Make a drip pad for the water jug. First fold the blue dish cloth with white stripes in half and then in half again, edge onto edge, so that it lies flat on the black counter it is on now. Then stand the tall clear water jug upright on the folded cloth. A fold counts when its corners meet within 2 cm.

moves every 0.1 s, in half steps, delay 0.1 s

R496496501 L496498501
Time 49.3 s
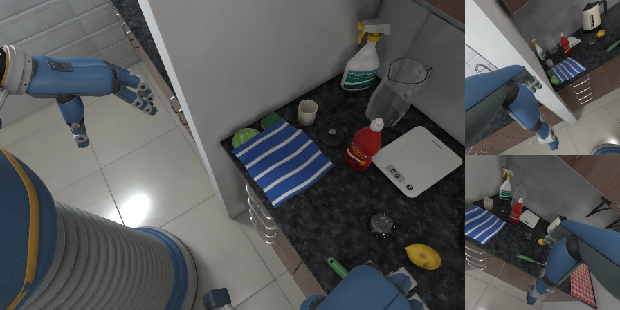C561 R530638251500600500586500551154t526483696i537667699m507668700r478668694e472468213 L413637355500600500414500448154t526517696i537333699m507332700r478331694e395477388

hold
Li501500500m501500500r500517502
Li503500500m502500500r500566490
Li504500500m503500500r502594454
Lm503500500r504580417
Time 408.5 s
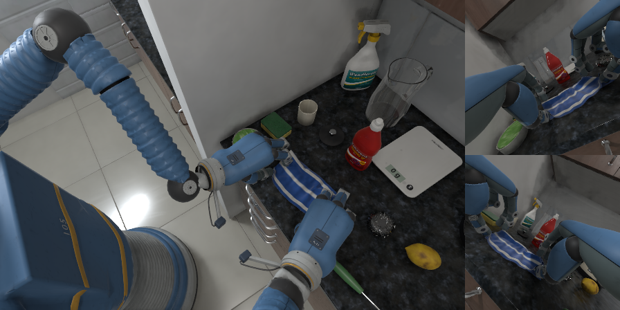C561 R545699311533585541553447567035t527544697i542605700m511606699r482565605e468574206 L513699350544585529429553454036t526456698i542394699m511394700r481435606e400588376

Rt500501500i500499500m500499500 L498496500i500501500
Rm500499500
R496494501 L498494500
hold
R494494500t500501500 L497494497
R490494498 L491496496
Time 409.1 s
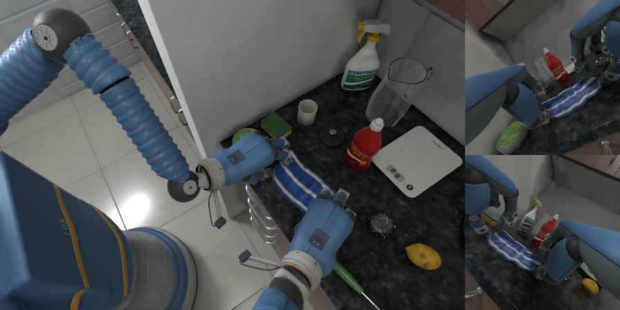C561 R545699311533585541553447567034t527545698i542604700m511605699r482564606e468574206 L514699350544585529429553454034t526455698i542395700m511395699r481436606e400588376

R487496495 L487496493
R485494492 L484496492
R483494487 L482494489
R477494484 L479494484
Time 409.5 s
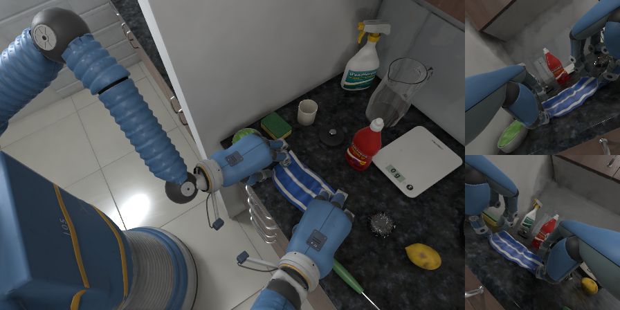C561 R544699310533585541553447567033t527545698i542604700m511605699r482564606e468573206 L512698349544585529429553454034t526455698i542395700m511395699r481436606e400588375

R472494481 L474494481
R466496479 L469494478
R467488477498500501500 L467488477500500502500
R467474477495498505500 L467476475497500505500
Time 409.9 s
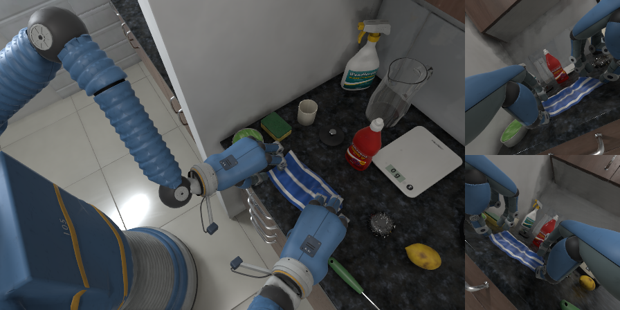C561 R540698307533585541552447566033t527545698i542604700m511605699r482564606e466572203 L508698346544585529429553454034t526455698i542395700m511395699r481436606e400587374

R472452479487496509500 L472454479493500513500
R477430484482496514500 L479430486487500519500e465460532
R487408495475496518500 L489408495483500527500e455452548
R499392506469498523500 L499390504478500531500e449454557
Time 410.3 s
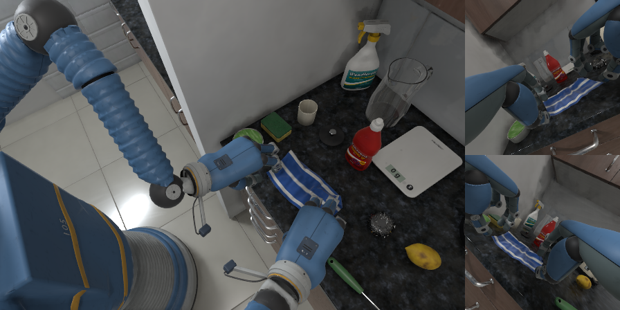C561 R536692304528588537554453570033t527545698i542604700m511605699r482564606e460566200 L504692343539589526426546452034t526455698i542395700m511395699r481436606e396582375

R505396512470500521500 L507396506478500530500e456464551
R506424508 L507426504484502521500
hold
L498486500
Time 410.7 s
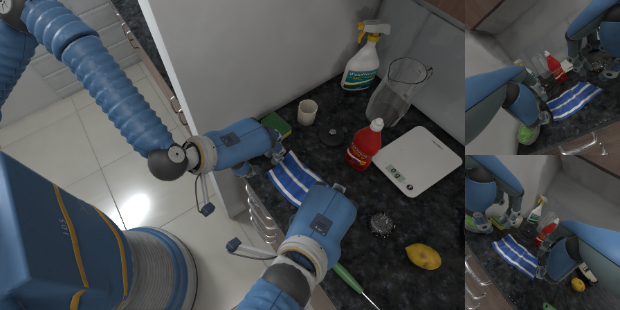C561 R536678304518596523558471576033t527545698i542604700m511605699r482564606e451558196 L504678343524596516420529448034t526455698i542395700m511395699r481436606e389574383

hold
hold
R494496500
hold
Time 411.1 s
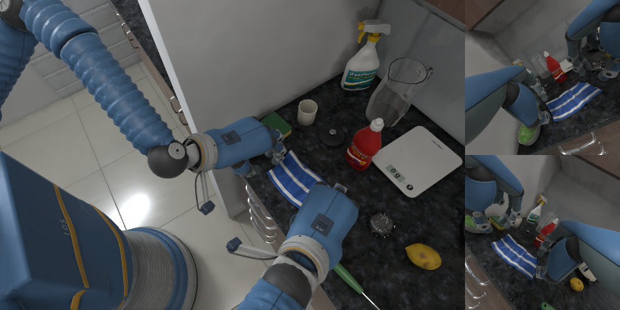C561 R536678304518596523558471576033t527545698i542604700m511605699r482564606e450558195 L504677343524596516419529448034t526455698i542395700m511396699r481436606e388574384

hold
R494498500
L498498501
hold
hold
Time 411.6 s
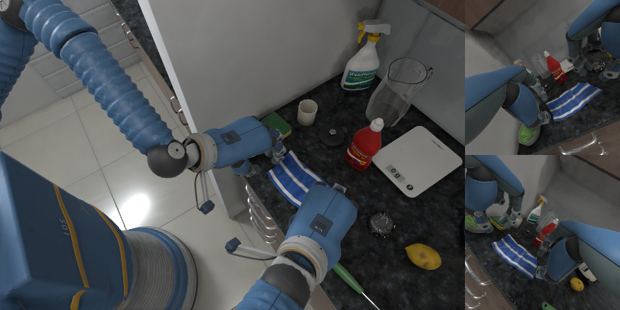C561 R535678304518596523558470576033t527545698i542604700m511605699r482564606e450557195 L504677343524596516420529448034t526455698i542395700m511396699r481436606e388573384

hold
R500498508496488501500t500498500i500502500m500502500 L494496500
R506498516494476500500 L490494500
R514500520492466500500i500502500e588650394 L488494499
R520498517492460498500e592668406 L486494499
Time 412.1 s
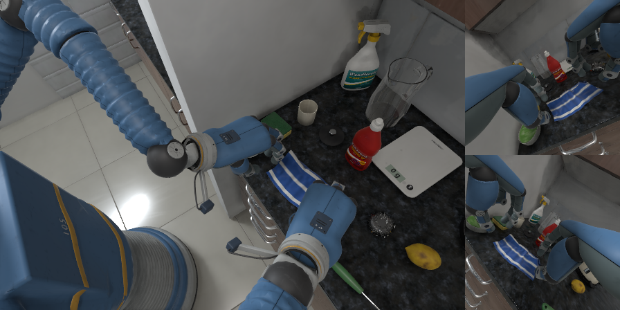C561 R535678305517596522554472579036t527544698i542606700m511606699r482564606e453562191 L504677343524596516420529448034t526455698i542395700m511396699r481436606e388573384

R520494519492456498500 L485496500
R519492521494454499500 L484494500
R519494521494454499500 L484494500
R521496524494454500500 L484496498
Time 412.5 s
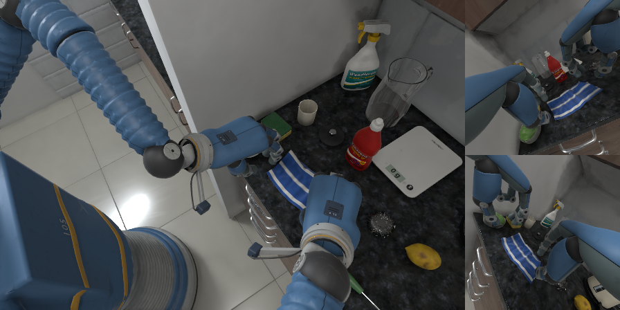C561 R538679309512598518534479592037t527544698i542606700m511607699r482564606e466584180 L502677343525596516420529448034t526455698i542395700m511396699r481436606e386572385

R518500525494454500500 L484496498
R515504529494452500500 L484496500
R513508532492452500500 L484494500
R513512538492454500500 L482494499
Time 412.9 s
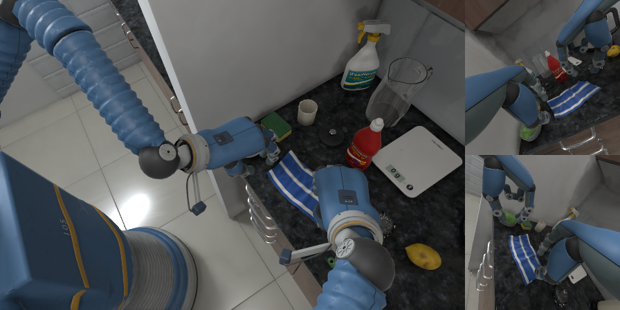C561 R542679312507599515509484598037t527544698i542606700m511607699r482564606e475598184 L500677342525596516420529448034t526455698i542395700m511396699r481436606e386571385

R512516542490454500500 L482496499
R510522544490454500500 L482496499
R508526543490454500500 L484496500
R508528543488454499500 L484496498
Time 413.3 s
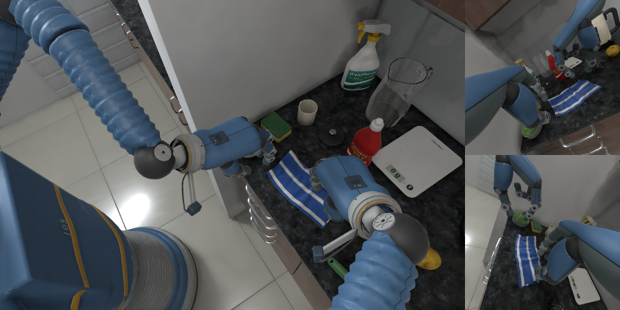C561 R544682317503599512483489598037t527543698i542606700m511607699r482564606e482604200 L498677342525596516420529448034t526455698i542395700m511396699r481436606e385570385

R508528543488454497500 L484496498
R507528545488454497500 L482496498
R508526543488456497500 L484494500
R506524541488460499500 L485494500
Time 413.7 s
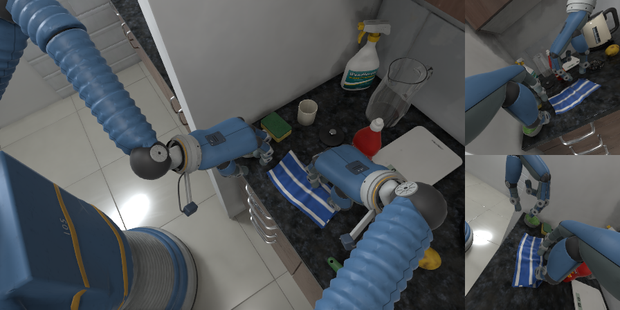C561 R546686324501600507458494590037t527543698i542606700m511607699r482564606e487610220 L496676342524596516420529448034t526455698i542395700m511396699r481436606e384569385

R505522536486464497500 L487494501
R499518527488474497500
hold
R493502504495494497500
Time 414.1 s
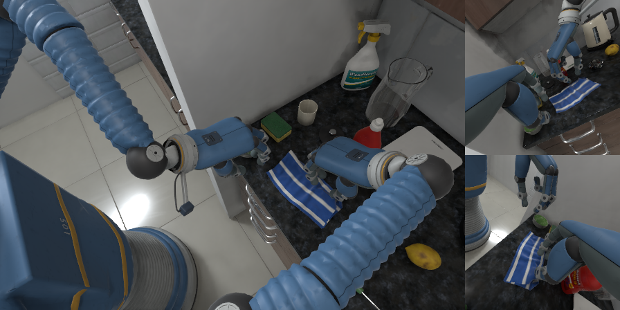C561 R548691329500600502439498579037t527543698i542606700m511607699r482564606e487618244 L494676342524596516420529448034t526455698i542395700m511396699r481436606e383569386

hold
hold
hold
hold
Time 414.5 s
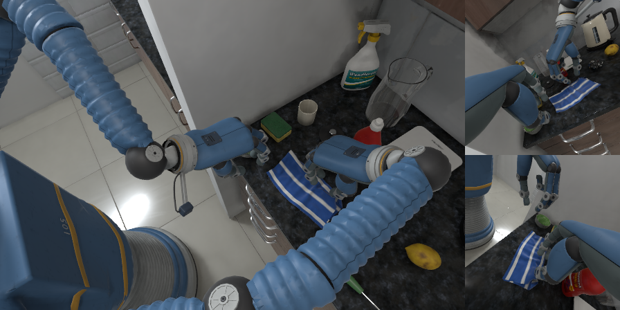C561 R548691330501600500437500578037t527543698i542606700m511607699r482564606e486619248 L494676342524596516420529448034t526455698i542395700m511396699r481436606e383568386

hold
hold
hold
R495494495500516500500 L493496496
R496492493500532500500t500507499i500496499m500497499r500500498 L489496495
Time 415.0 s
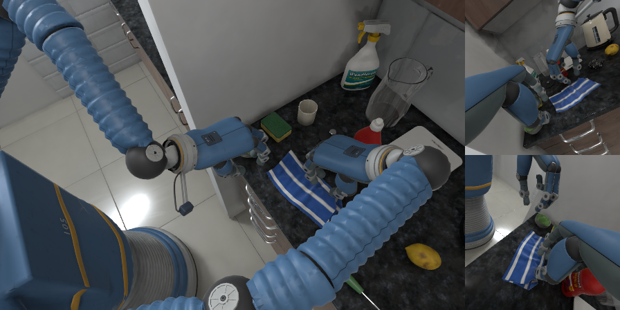C561 R548691330501600500437500578037t527543698i542606700m511607699r482564606e486619248 L494676342524596516420529448034t526455698i542395700m511396699r481436606e383569386

R495490486500546500500t500503500i500497500m500497500r500501500 L485494494
R493488486502550500500t500508499i500496499m500496499r500500498e504472400 L483494494
R493488486502552499500t500499501i500500501m500499501r500500501e502474402 L483494496
R495490486504552499500t500506499i500497499m500497499r500500499e500476411 L484496498
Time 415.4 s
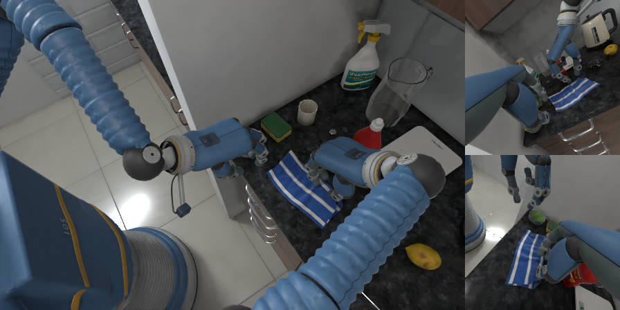C561 R548691329501600498454502589029t527548697i542603699m511604699r482565606e487613235 L492676341524596516420529448034t526455698i542395700m511396699r481436606e382568385

R495490486504552499500t500496501i500501501m500501501r500500501e493470420 L484496498
R495488488504552499500r500500501e491470430 L484496498500500502500
R495490486504550499500e488468439 L483496496
R495490488504550499500e486464449 L483496496
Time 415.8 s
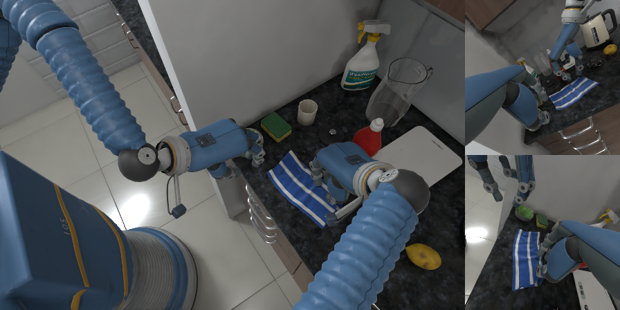C561 R548690326501600498481502598030t527548698i542603700m511603699r482565606e486606220 L490676341524596516420529448034t526455698i542395700m511396699r481436606e381567386

R495490488502550499500e483460461 L483496496
R497492489502552500500 L483496496
R496492491502550500500 L483496496498500501500
R499494489500550498500 L483498496
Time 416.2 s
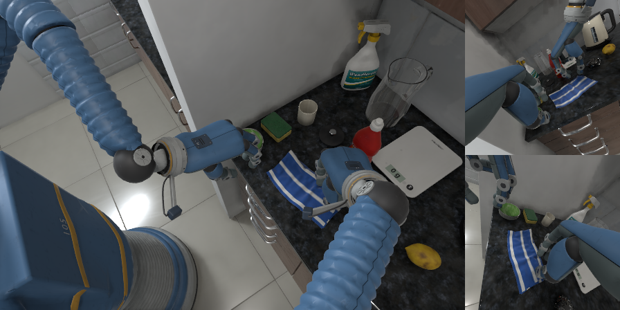C561 R548690325501600499509501600032t527546698i542604700m511604700r482565606e482598212 L488675340524596516419528448034t526455698i542395700m511396699r481436606e381566386

R499496489500550498500 L484496496
R500500490499550496500 L483496496
R500502490498550493500 L483496496
R502504490496550493500 L483496496
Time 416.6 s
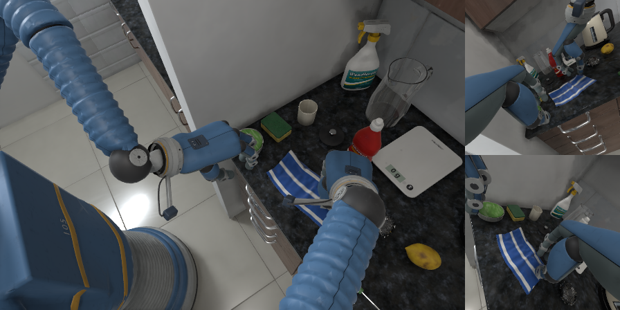C561 R548690323500600499537500593032t527546698i542604700m511604700r482565606e477587210 L485675339523596515419527448034t526455698i542395700m511396699r481436606e380566386

R504504491496550493500 L484496496
R506506491496550493500 L484496496500500502500
R506508491496550493500 L483496494
R506508491494550492500 L483496494
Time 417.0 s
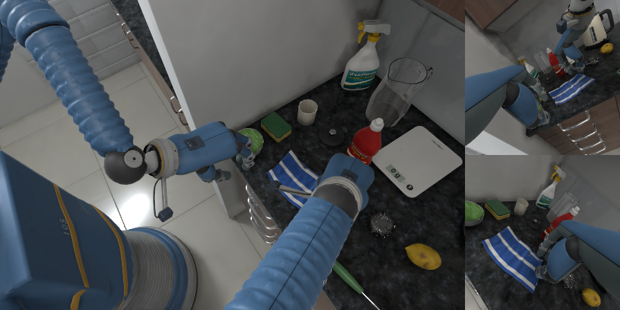C561 R549692321502600499562500579032t527546698i542604700m511604700r482565606e468571222 L483675338523596515419527448034t526455698i542395700m511396699r481436606e379565386

R508508492494550492500 L481496493
R510506492494550492500 L483496496
R510508492494550492500 L483496496
R510508494494550492500 L483496496
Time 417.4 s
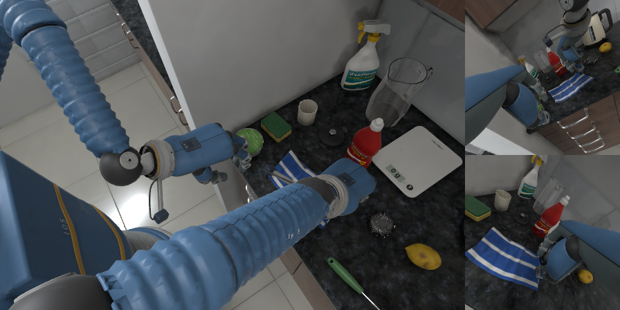C561 R551694320504600497581499559032t527546698i542604700m511604700r482565606e455560245 L481675337522596514419527448034t526455698i542395700m511396699r481436606e379564386

R508512494492550492500 L483496496
R507510498492550490500 L483496496500500502500
R507510498492552490500 L483496496
R506508500494548492500 L484496496
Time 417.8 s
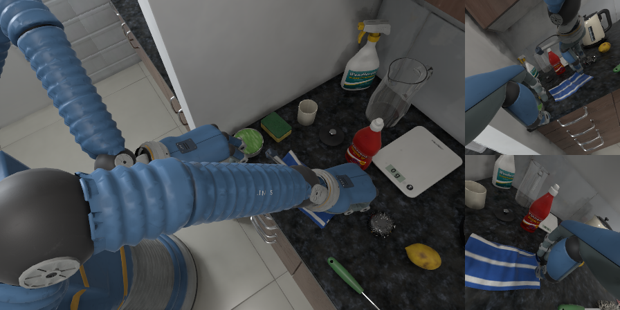C561 R553696318505600494594497534032t527546698i542604700m511604700r482565606e443560270 L479675336522596514419526448034t526455698i542395700m511396699r481436606e378563385

R504506501493536494500 L488496497
R502504500
hold
L496496499
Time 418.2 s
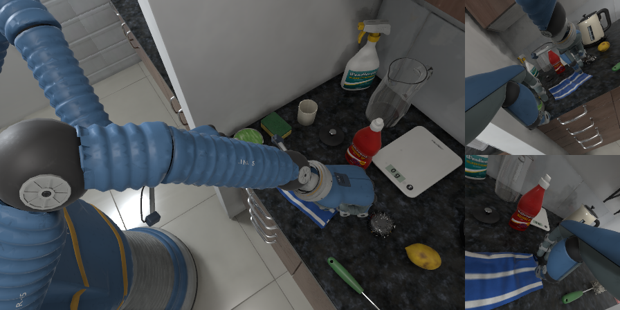C561 R554697317506599491599495512032t527546698i542604700m511604700r482565606e435565287 L477675336522597514419526448034t526455698i542395700m511396699r481436606e378563385

hold
hold
R496496501500500498500
R496498501
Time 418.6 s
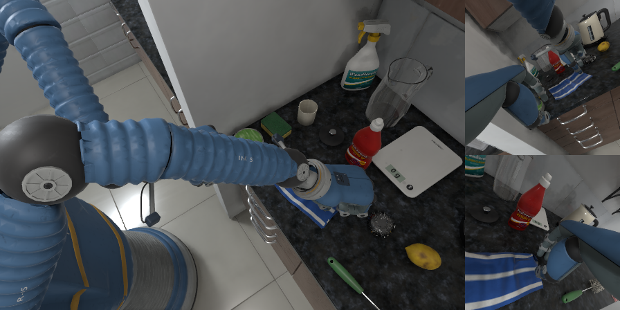C561 R554698317507599489599495512032t527546698i542604700m511604700r482565606e434566289 L477675336521597514419526448034t526455698i542395700m511396699r481436606e378563385

R494504500
R491510502500500498500
R487516501
R487518501
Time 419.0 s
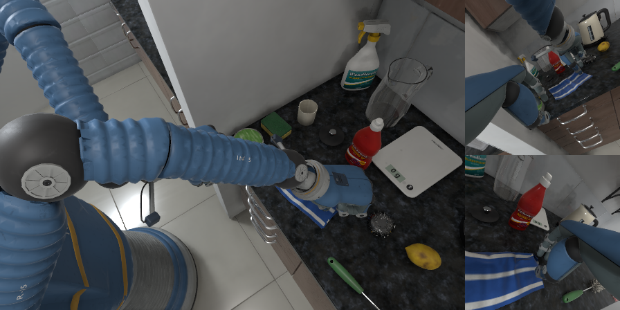C561 R554699317507599490599494512032t527546698i542604700m511604700r482565606e433567290 L477675336521597514419526448034t526455698i542395700m511396699r481436606e378563385

R487514501500500498500
R487512503
R485510500
R485508500
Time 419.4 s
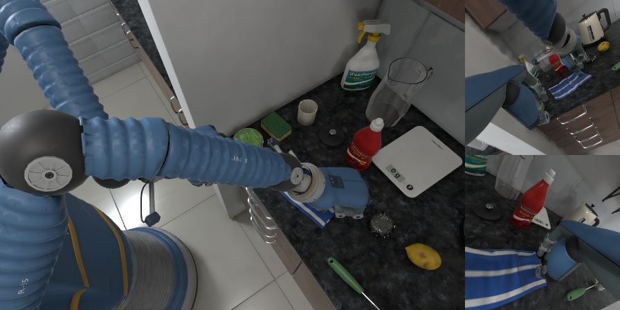C561 R553702318508599490599493512032t527546698i542604700m511604700r482565606e432568293 L477675336521597514419526448034t526455698i542395700m511396699r481436606e378563385

hold
hold
hold
hold
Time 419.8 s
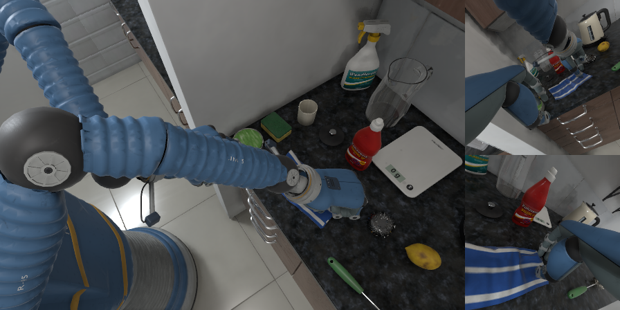C561 R551703318508599490599493512032t527546698i542604700m511604700r482565606e431569294 L477675336521597514419526448034t526455698i542395700m511396699r481436606e378563385

hold
hold
hold
R500496500
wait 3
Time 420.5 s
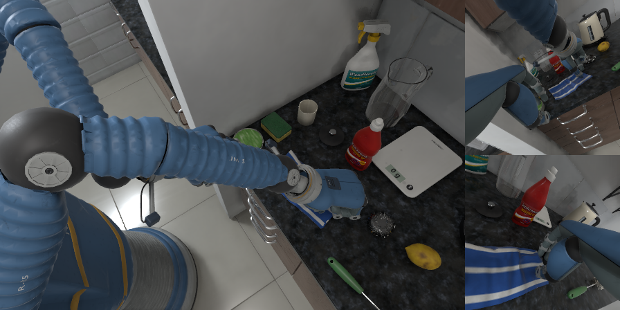C561 R551703317508599490599493512032t527546698i542604700m511604700r482565606e431569294 L477675336521597514419526448034t526455698i542395700m511396699r481436606e378563385

R496496501
hold
hold
R498498501
R498500501
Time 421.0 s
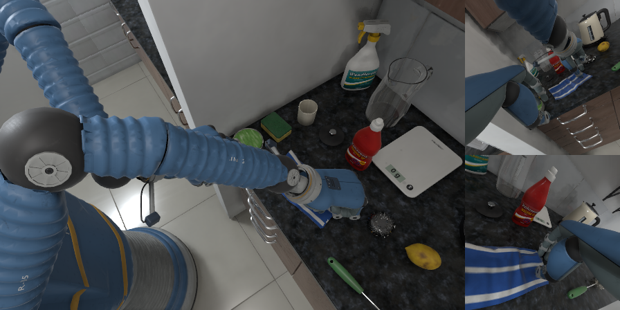C561 R551703318508599490599493512032t527546698i542604700m511604700r482565606e431569294 L477675336521597514419526448034t526455698i542395700m511396699r481436606e378563385

R498502501
hold
R498500500
R496502499
hold
R496500499
